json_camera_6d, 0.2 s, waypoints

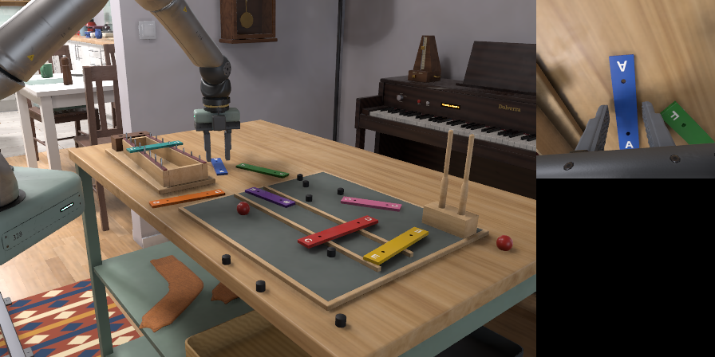R -130 -59 1267, 0 94 33, 97 -8 23, 38. Base. Camera 1186, 0 -95 -32
{"arm": {"position": [-0.130, -0.059, 1.267], "rotation": [-0.240, -0.319, 0.917, 0.971, -0.077, 0.228], "gripper": 0.038}, "base": [0.000, 0.000, 0.000]}

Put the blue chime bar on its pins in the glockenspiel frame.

{"arm": {"position": [-0.130, -0.045, 1.273], "rotation": [-0.240, -0.319, 0.917, 0.971, -0.077, 0.227], "gripper": 0.038}, "base": [0.000, 0.000, 0.001]}
